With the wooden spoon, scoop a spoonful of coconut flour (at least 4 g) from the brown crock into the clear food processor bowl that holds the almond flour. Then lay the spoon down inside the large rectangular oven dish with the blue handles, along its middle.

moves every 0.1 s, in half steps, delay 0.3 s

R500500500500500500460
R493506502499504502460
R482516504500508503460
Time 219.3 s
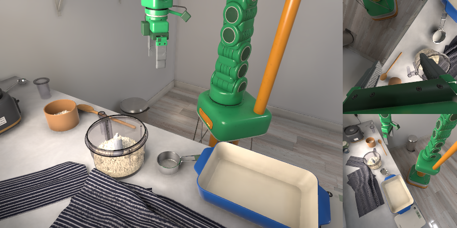C534 R491572431500600500530500405094e539485476

R462534507501514506473
R443552510502524511500
R429566512500530513500
R423570513500532513500
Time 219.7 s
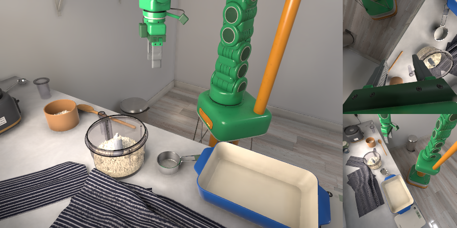C534 R487574432498600500526500404053e539486475

R422570511501532516500
R422572514501534516500
R422572514501534516500
R424576515501534516500
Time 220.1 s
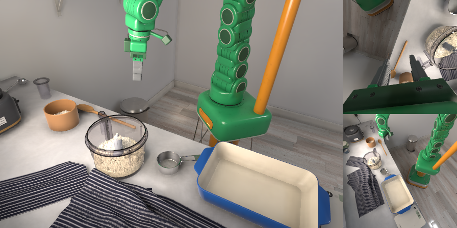C534 R472589434490599502504503400047e531492469

R426578515501532516500
R430578513502532517500
R444584511502532517500
R461588509501532516500
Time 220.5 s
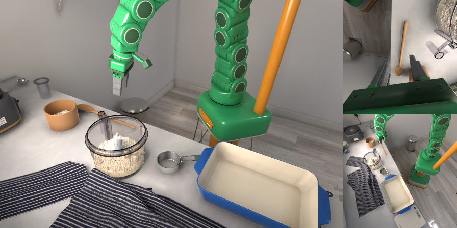C534 R455606437482598507478503402047e521502460

R478574506499524512500
R492552501
R498528499
R501512498
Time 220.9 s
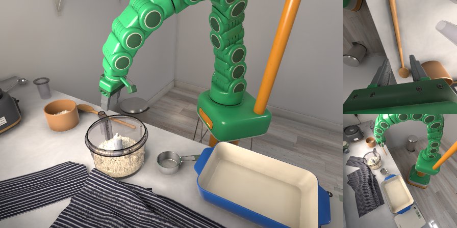C534 R444624440474596514456502410047e513516449

hold
R500500500
R500500500500500500495
R500502500
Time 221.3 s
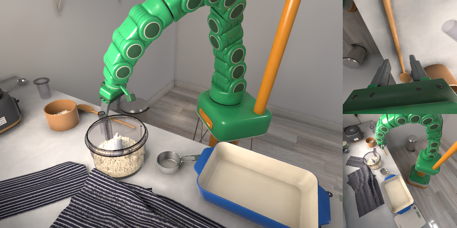C534 R444630440473595514454500411047e512521447

R500506500
R500510500
R500512500
R500510500500500503500
R500510500500500503486
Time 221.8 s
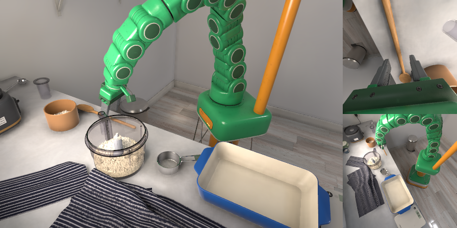C534 R444631440473595514454500411047e511521446

R500510500
R500512500
R500512500
R500510500
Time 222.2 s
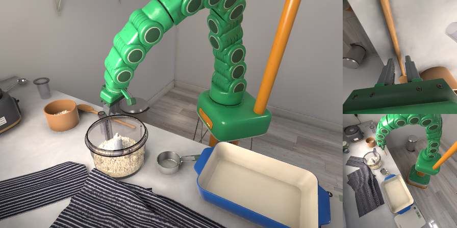C534 R444633439472595514454500411028e511523445

R500510500
R500510500
R500510500500498500500
R500510500
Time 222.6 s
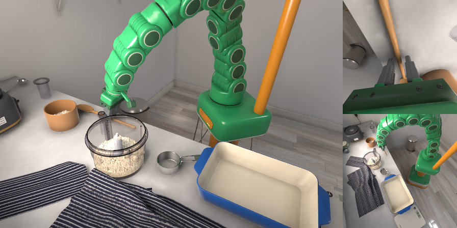C534 R444636439472595514454500411028e510525444

R500510500
R500500500
hold
hold
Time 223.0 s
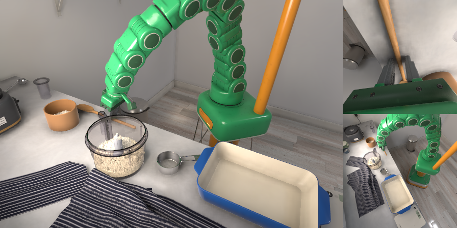C534 R444638440472595514455500411028e510526444

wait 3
R498500499500500500472
hold
R500500500
hold
hold
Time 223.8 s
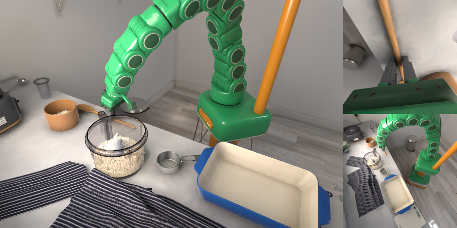C534 R444638439472595514455500411013e510526444

hold
R500482500
R500460500498502499500
R498432493498508496500
R496416485498514493500
R489420474496522489500
